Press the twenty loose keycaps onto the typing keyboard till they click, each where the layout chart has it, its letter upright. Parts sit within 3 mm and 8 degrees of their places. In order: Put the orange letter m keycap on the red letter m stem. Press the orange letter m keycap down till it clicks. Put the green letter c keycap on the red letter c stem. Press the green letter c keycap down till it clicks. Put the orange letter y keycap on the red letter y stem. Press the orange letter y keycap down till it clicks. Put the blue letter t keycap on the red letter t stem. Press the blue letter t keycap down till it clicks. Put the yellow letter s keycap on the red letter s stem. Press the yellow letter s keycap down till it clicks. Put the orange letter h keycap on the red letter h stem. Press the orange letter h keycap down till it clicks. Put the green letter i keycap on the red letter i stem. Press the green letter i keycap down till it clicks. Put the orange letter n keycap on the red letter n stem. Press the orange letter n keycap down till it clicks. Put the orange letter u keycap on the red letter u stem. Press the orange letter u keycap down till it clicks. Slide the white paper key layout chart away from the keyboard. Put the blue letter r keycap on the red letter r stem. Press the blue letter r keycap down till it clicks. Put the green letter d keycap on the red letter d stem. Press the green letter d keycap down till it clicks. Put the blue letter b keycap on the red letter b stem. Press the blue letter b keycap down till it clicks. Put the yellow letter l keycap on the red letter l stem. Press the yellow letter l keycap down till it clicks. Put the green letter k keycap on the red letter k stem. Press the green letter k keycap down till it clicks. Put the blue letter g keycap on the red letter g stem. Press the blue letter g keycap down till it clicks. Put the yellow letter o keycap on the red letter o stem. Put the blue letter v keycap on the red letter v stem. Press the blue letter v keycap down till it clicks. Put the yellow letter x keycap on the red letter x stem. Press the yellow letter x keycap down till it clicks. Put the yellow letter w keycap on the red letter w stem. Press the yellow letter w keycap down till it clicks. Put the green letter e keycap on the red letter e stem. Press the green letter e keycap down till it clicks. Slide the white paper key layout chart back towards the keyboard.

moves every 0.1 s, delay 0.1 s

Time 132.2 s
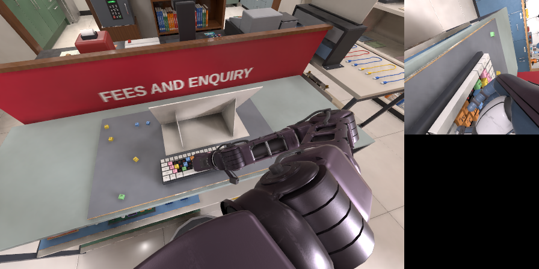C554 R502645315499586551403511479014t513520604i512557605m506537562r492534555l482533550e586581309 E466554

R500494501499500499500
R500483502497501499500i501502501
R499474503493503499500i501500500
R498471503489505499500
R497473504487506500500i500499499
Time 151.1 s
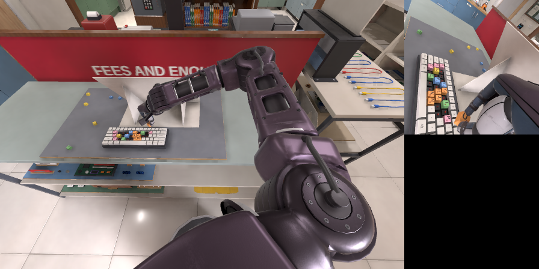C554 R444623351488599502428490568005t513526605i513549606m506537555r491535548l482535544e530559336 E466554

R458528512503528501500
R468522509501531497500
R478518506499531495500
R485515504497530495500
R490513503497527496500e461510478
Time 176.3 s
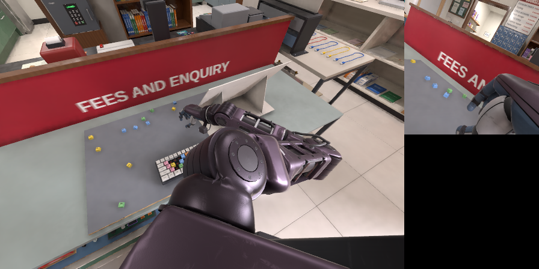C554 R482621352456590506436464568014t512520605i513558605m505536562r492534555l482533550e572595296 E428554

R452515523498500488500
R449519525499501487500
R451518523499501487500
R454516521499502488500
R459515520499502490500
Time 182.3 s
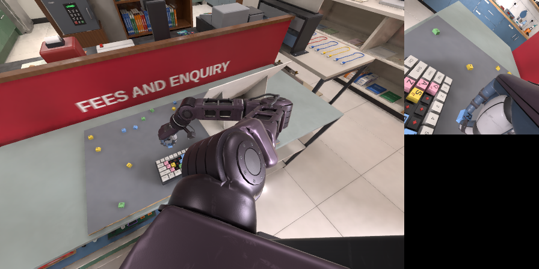C554 R473638330499600501404499471003t512529604i513553605m506537554r492535549l482534544e559588322 E428554

R513511483499488499500e507506489
R505509493499495499500
R501504497
hold
hold
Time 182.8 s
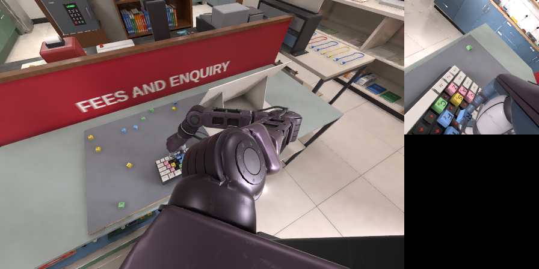C554 R478642323500600499410499457003t512529604i513553605m506537554r492535549l482534544e561590318 E428554

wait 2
R499500500
R498500500
hold
Rt502506498r499501499l500501500
hold
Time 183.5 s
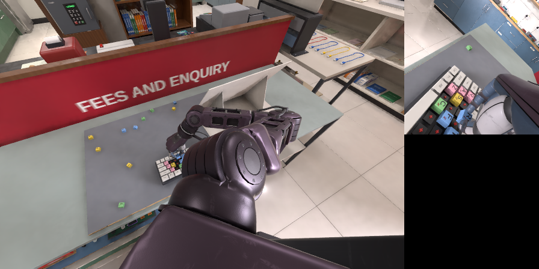C554 R478642323500600499410499457003t513529604i513553605m506537554r492535548l482534544e561590319 E428554

hold
R500504500
R500507500
R500507500
R500506500
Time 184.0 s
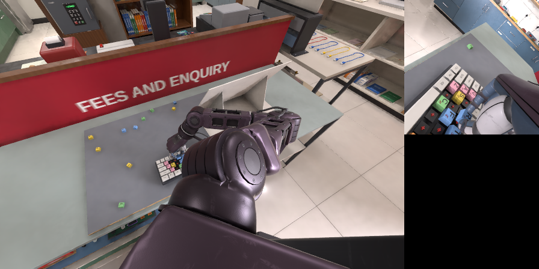C554 R478644323500600499410499457004t514529604i513553605m506537554r491536548l482535544e561591318 E428554

R500504500
hold
Rt499506499
hold
Rt500504499i501495499
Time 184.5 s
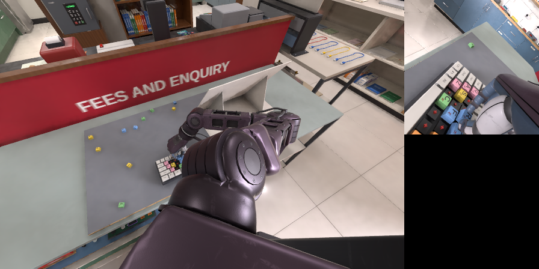C554 R478645324500600499410499457003t513529604i513553605m506537554r491536548l482535544e561591318 E428554

R499500500t500501499i500498499
R499499500t500499500i500501500
R499498499t500497500i500503500
R500498499t500496500i500505500
R501496500502500497500
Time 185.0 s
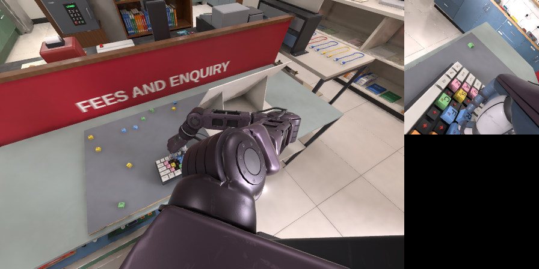C554 R479645324500600499410499457008t513526604i513556605m506537554r491536548l482535544e561591318 E428554

R503493501503501495500t500496500i500501500m500499503r500499502l500499502
R506493502504500492500t500496500m500500505r500498503l500498503e499497503
R507495503504500491500i500500501m500499506r500499505l500499502e497502501
R504497502503500494500i500501500r500499504l501499503e498502501
R501499500m500500503r500500504l501499502e499501501
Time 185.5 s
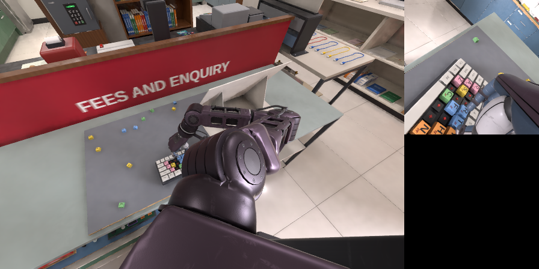C554 R482642325511599505410513458013t513521604i513558606m506536560r491534553l482533547e560590320 E428554

Rr500500502l501499502
Rr500500502
Ri500499500l500500501
R500506499
R500512499
R500510499500500499500
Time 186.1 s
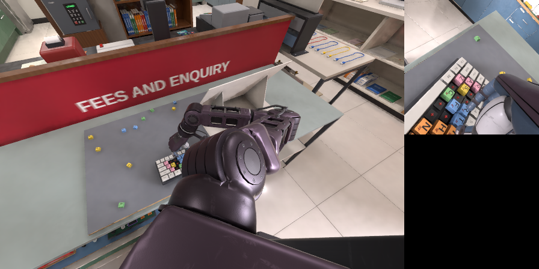C554 R482643325512599505410513457014t513521604i513558605m506537562r491534556l482532549e560591319 E428554

hold
Ri500501500
hold
hold
R497492502501501500500i499502501
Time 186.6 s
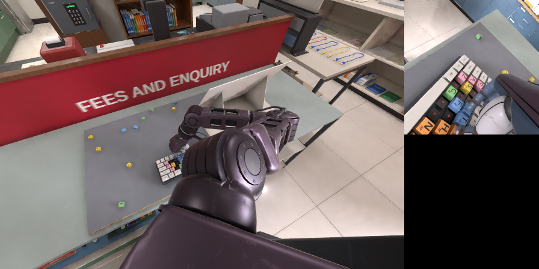C554 R482645325512599505410513457013t513521604i513557605m506537562r491534556l482532550e560591320 E428554

R491484505502504501500
R475484516505510503500
R459490527508515506500i500499500
R451495535509515507500
R451499539510512506500t499500500
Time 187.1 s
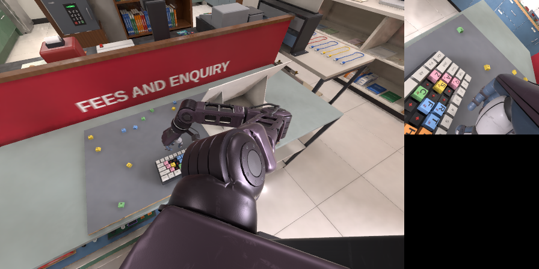C554 R469639334507599512404510474014t513521604i512559606m506537562r491534556l482532550e551593326 E428554

R455500541510507505500
R458500543510503505500e464504516
R462501543508500505500
R466503541506498504500
R470504538504497504500
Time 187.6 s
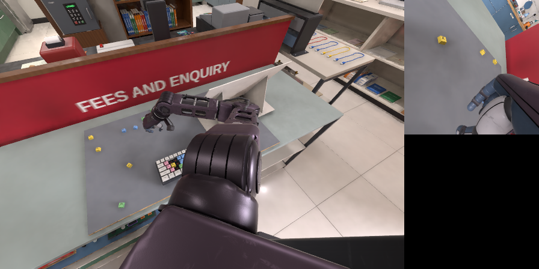C554 R447640358501596527402505483014t512521604i512558606m506537562r491534556l482532550e531594336 E428554

R473504533502497503500
R474504529501497502500
R476505526500497502500
R478506524499498501500
R480507522499498501500
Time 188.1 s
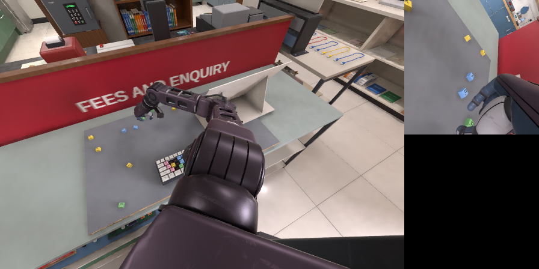C554 R433642375496596528402502478014t512521604i512558606m506537562r491534556l482532550e513596338 E428554

R483507518499498501500
R486508515499499501500
R491507509
R495506504500499500500
hold
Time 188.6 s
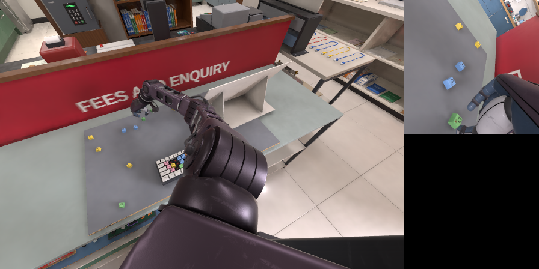C554 R426646383494597525403500476014t512521604i512558606m506537562r491534556l482532550e499596336 E428554

R500501499
R501500499
hold
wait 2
R501499499
R501498499
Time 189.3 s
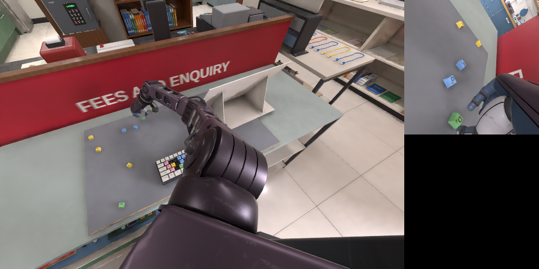C554 R426647383494597525403501475014t512521604i512558606m506537562r491534556l482532550e499596336 E428554

R501498499
hold
hold
R498507500
R495515502
R495516502
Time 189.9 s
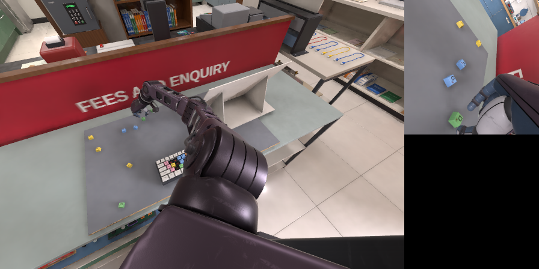C554 R425649384494597525403500475014t512521604i512558606m506537562r491534556l482532550e496597336 E428554

R496512501
R498506501
hold
R500499499
hold
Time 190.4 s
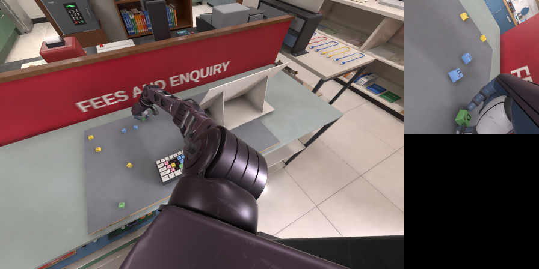C554 R424654385494597525403500475014t512521604i512558606m506537562r491534556l482532550e492597335 E428554

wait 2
Rt500504500i500494500
hold
Rt501504500i501493500
Rt500504500i501493500
Rt500504500i501493500
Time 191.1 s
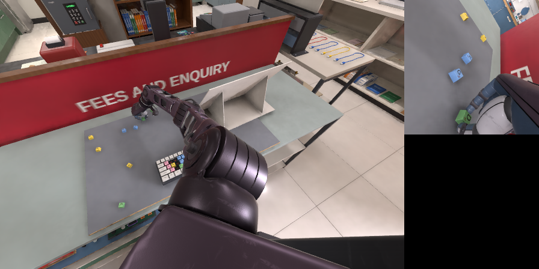C554 R424654385494597525403501475006t513525604i513551606m506537562r491534556l482532550e492597335 E428554

Rt500501500i500496499
Rt501505498i501493497m500500499r500500499l500501499
Rt501508497i501492496m500500497r500500497l501500498
R501497498t501510497i501491497l501500498
R501493497i501492498m500500497l501500498
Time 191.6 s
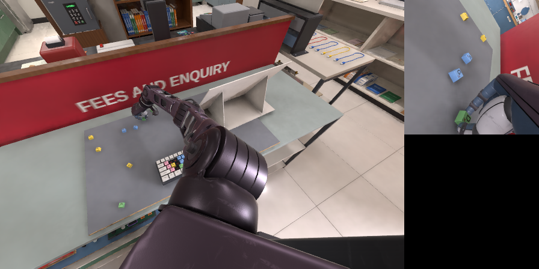C554 R424653385494597525403501475005t513525604i513549605m506537560r491534553l482533548e493597335 E428554

R502487494500500501500m500500497r500500498l500500498
R505481490t501508498r500500498l500500498
R508478486500499500500
R511479483500498500500m500500497r500500498l500501499
R514483480500498500500
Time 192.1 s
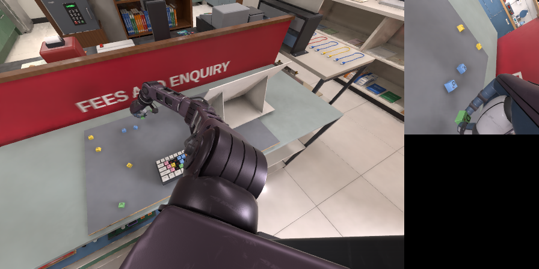C554 R427644379493596526403500474005t513526604i513549606m506537556r492533551l482533545e504597337 E428554

R517487477499497500500
R520490473499496500500r500501499l500501499
R523492471499496500500
R524494470500496500500
R524497470500496500500
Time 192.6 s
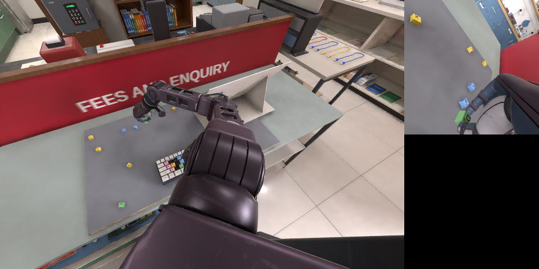C554 R438639365492596525405500468005t513526604i513549606m506537554r492534549l482534544e523594338 E428554

R523498470499497500500r500501499
R523499470499497500500
R524500469499497500500e529499490
R526500467500497500500e530503486
R530500463500497499500e533504481
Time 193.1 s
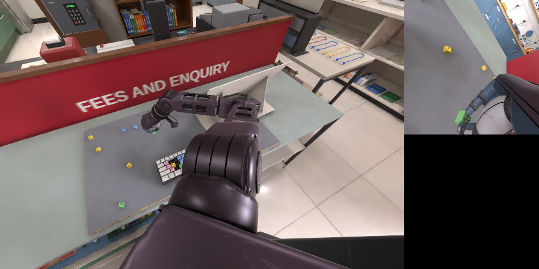C554 R451638348490596525407499463005t513526604i513549606m506537554r492535549l482534544e540592333 E428554

R533500459499496499500
R536501455
R538501453500497500500
R536501455
R530503461
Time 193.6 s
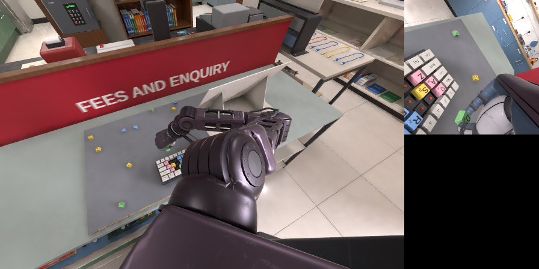C554 R470638325488596524409499458005t513526604i513549606m506537554r492535549l482534544e560593317 E428554

R522507472499499499500
R513511484
R505509493
R501504498
R499501499
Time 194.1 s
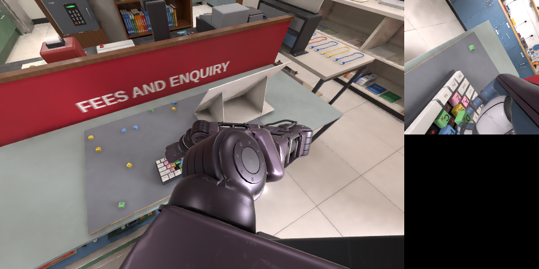C554 R477642317489597523410500457005t513526604i513549606m506537554r492535549l482534544e567593309 E428554

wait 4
R498501499
hold
hold
R499500500
hold
R499501500
R499505500501499500500
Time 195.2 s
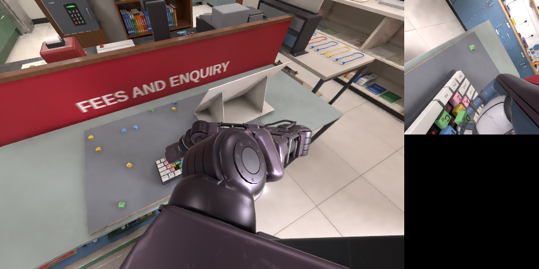C554 R477642317489597523410500457005t513526604i513549606m506537554r492535549l482534544e566594309 E428554

R499509501
R499507501500499500500
R499503500
hold
hold
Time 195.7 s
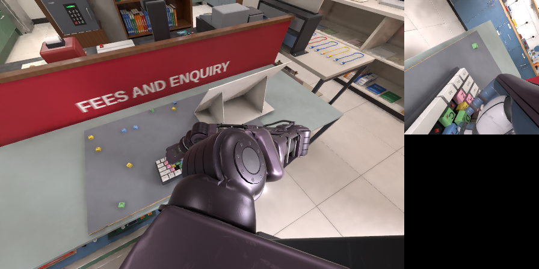C554 R476645317488597523410500456005t513525604i513549606m506537554r492535549l482534544e566594309 E428554

Rt500504499i501496499
R499500500t500501500i500500501
R499499500t500498500i500502500
R499498499t500496500i499504500
R501496500501501498500t500493500i499509499m500500502r500500502l500500501
R504494501503502495500m500500503r500499504l500500502
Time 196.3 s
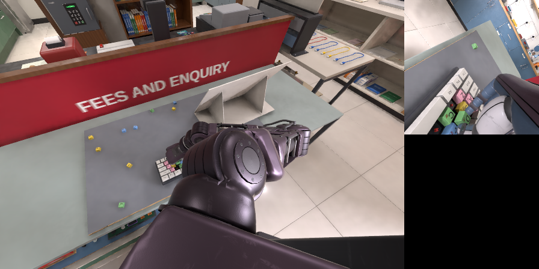C554 R477644317489597523410500456009t513522604i513552606m506537554r492535549l482534544e566594309 E428554

R508494502504502492500t500499500i500505499m500500503r500500503l500500503
R510495503504502491500t500502500r500500503
R506497502503502494500m500500502l501498503
Rr500500502
Rm500500502l501499502
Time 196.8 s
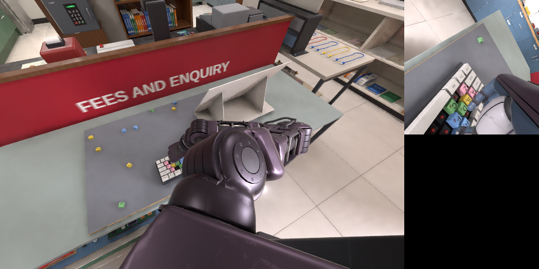C554 R481642319501596529409513460014t513520604i513558605m506537558r492535553l482533548e566593310 E428554

Rr500500501
Rm499500502r500499501l500500501
hold
R499504500i500499500m500500502r500499501
R500511500m500500502
R500512500
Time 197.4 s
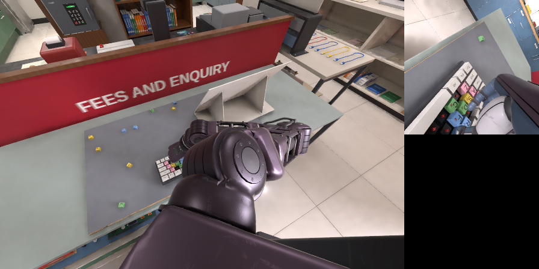C554 R481644319501596529409513460014t513521604i513558605m505536561r492534555l482533550e566593310 E428554

R499506500
R500504500
Ri500502501
hold
R500500502
R499492505500502499500i500503501
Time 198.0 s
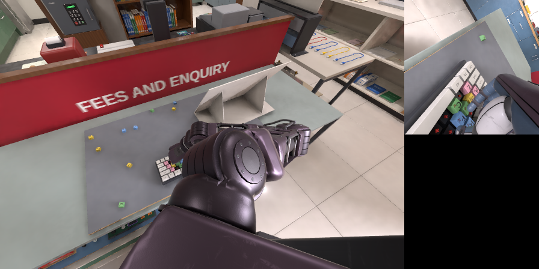C554 R481645319500596529409512460014t513521604i513557605m505536562r492534555l482533550e566593310 E428554

R495485519500508500500e495502505
R490483538500517501500i500499500
R486488554500524501500
R485494561500527501500
R484498562501528502500
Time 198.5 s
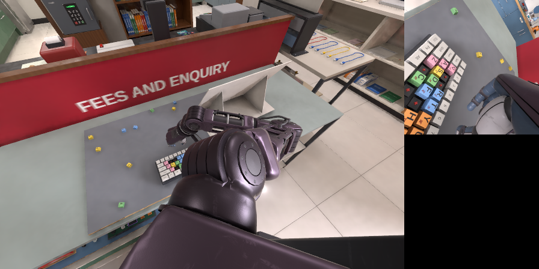C554 R477638341508596527401511491014t513521604i513558606m505536562r492534555l482533550e559596316 E428554

R484499562501528503500
R485500562501528502500
R485500562502528502500
R485500560502527502500
R487500557502526502500
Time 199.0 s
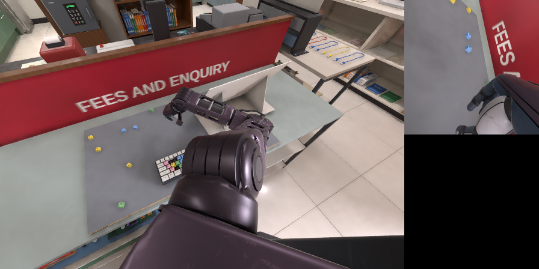C554 R469638374516597520409507541014t513521604i513558606m505536562r492534555l482533550e542601326 E428554

R488501553503524502500
R488503549503522501500
R489504544503519501500
R491505540503518501500
R492506535502516501500
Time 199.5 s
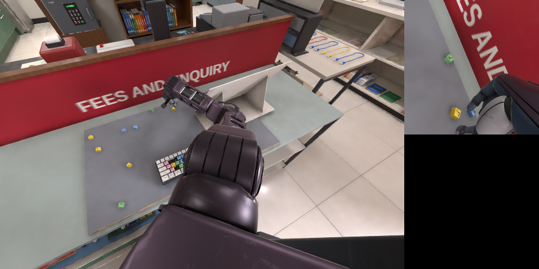C554 R464640400521596515432503573014t513521604i513558606m505536562r492534555l482533550e523600334 E428554

R493507532502514501500
R494509527502512500500
R496510523502510500500
R498510517502507500500
R499509509502504500500
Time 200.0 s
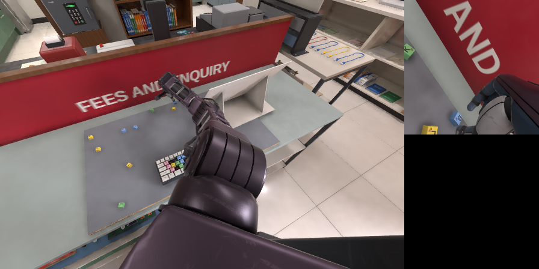C554 R462645414523597512449502586014t513521604i513558606m505536562r492534555l482533550e506598336 E428554

R500506503
hold
hold
hold
R500500499
R500501499
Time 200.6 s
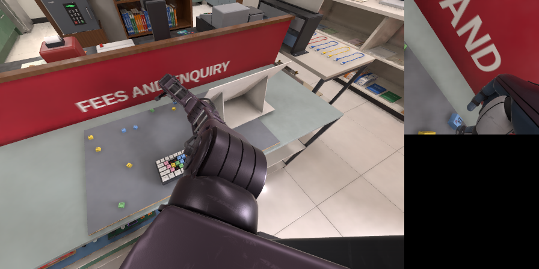C554 R462647415523596513450501587014t513521604i513558606m505536562r492534555l482533550e504598336 E428554

R502506501
R503512503500500501500
R503514503
R503512502
R502506500
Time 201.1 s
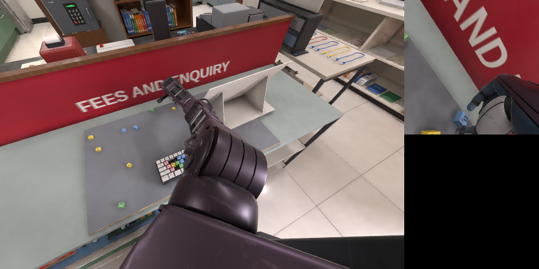C554 R463653417523597513450500587014t513521604i513558606m505536562r492534555l482533550e501598336 E428554

hold
hold
R500499499
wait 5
R501498498
hold
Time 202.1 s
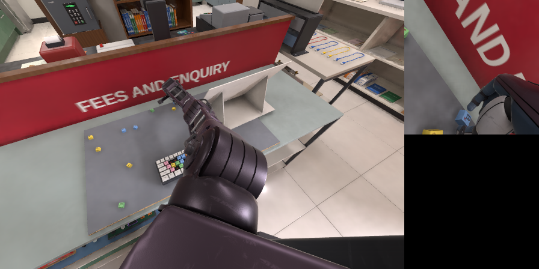C554 R463654417523597513450500587014t513521604i513558606m505536562r492534555l482533550e501598336 E428554

R501499499
hold
hold
Rt500505500i500494500
hold
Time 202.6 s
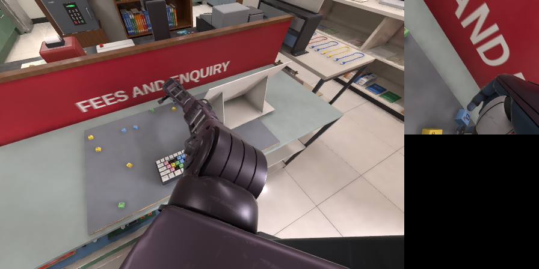C554 R463653417523597513450500587012t513522604i513557606m505536562r492534555l482533550e501598336 E428554

Ri500493500
Rt500504500i501493500
Rt500504500i501493500
Rt500502500i501496499
Rt500506498i501492497m500500498r500500498l500501499
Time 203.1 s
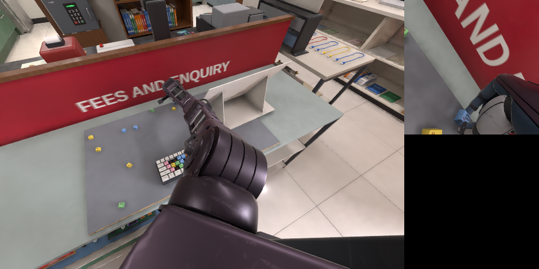C554 R463653417523597513450500587005t513525605i513550607m505536562r492534555l482533550e501598336 E428554

Rt500508497i501492496m500500497l501500498
R500496498t501511497i501490497r500500497l501500498
R498491496m500500497l500500498
R497485492t501509498r500500498l500500498
R497481487500499501500m500500497r500500498l500500498
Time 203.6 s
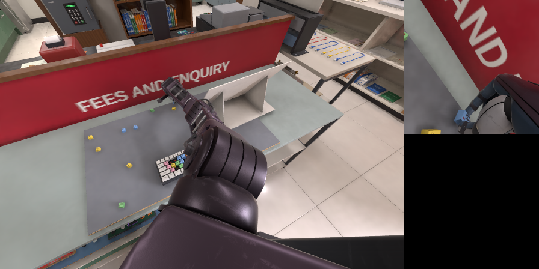C554 R462650415523597513450500587004t512526604i513549606m505537558r492533552l482533547e504598336 E428554

R498480481499498501500
R499482475498496500500m500500497r500500498l500501498
R500487469497495500500
R501491465497493500500
R502494461497491500500t502509498m500501499r500501499l500501499
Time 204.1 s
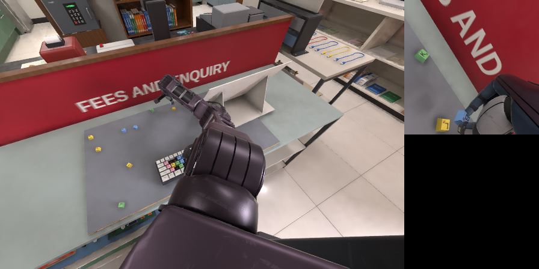C554 R462642402521597512443502582005t512526605i513549606m505537555r492533550l482534545e517602333 E428554

R503496457497488500500
R505497453496483500500
R507498449496477501500
R509499448497472501500r499501499
R512499449498469501500
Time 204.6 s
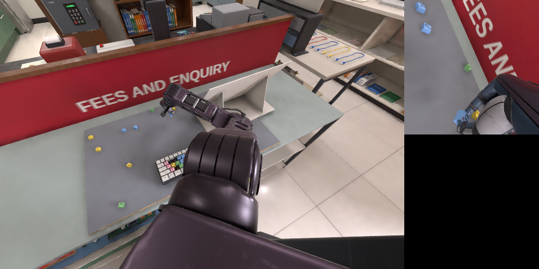C554 R465641377515598514418505557005t513526605i513549606m505538554r492535549l482535544e536604327 E428554

R516499447499467501500
R521499446500468501500
R525499445501469501500
R528498444502471501500
R529498442502472501500e540484469
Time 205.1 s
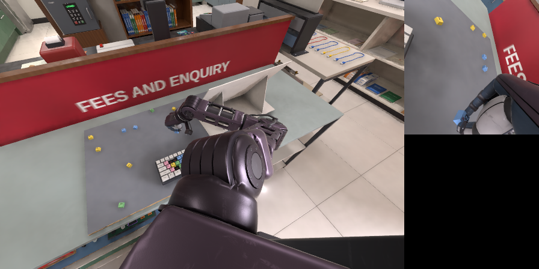C554 R476640348503597522400503503005t513526605i513549606m505538554r491535548l482535544e559597315 E428554

R527498444501475501500e532494461
R525499447501477501500e524507451
R522501448501478502500e517513446
R516505458501482502500e510512454
R510509472500487501500e504508469
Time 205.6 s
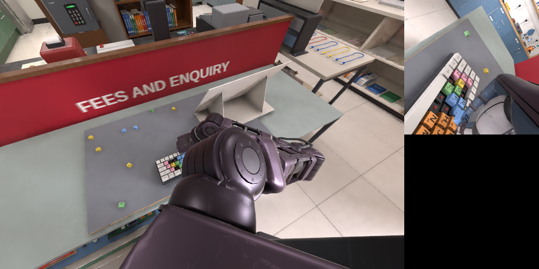C554 R488640321491596525407500463005t513526605i513549606m505538554r491535548l482535544e571600290 E428554

R504509486499493500500e501504486
R500505495499497500500e501501496
hold
hold
hold
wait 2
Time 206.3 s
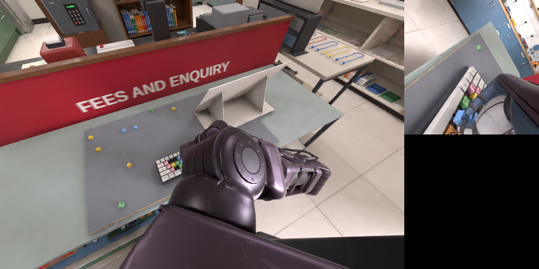C554 R490642318489597523410500457005t513526605i513549606m505538554r491535548l482535544e571601287 E428554

R498501500
hold
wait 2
R498504500
R498508501
R498506501501499500500
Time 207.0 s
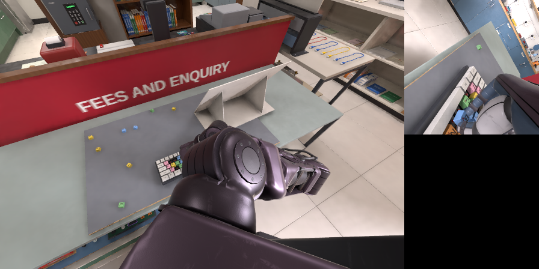C554 R489644318489597523410500457005t513526605i513549606m505538554r491535548l482535544e570601287 E428554

hold
R499500499500500500500
hold
Rt500507498i501493498
R499499500t500502499i500498499
Rt500499500i500501500
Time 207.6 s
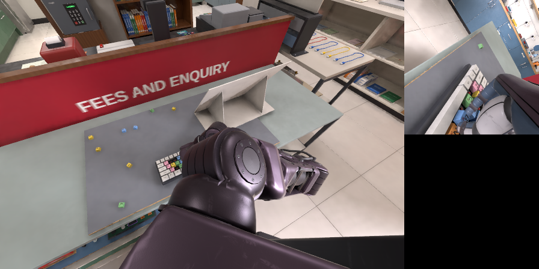C554 R489645318488596524410500456006t513525605i513549606m505538554r491535548l482535544e570602287 E428554

R499498499t500497500i499503500
R499498499t500495500i499505500
R502496500501501497500t500493500i500510499m500500502r500499503l500499502
R505495501503502495500t500497500i500507500m500499505r500499504l500498503
R508494502504502493500t499500500i500504500m500500504r500499503l500499502
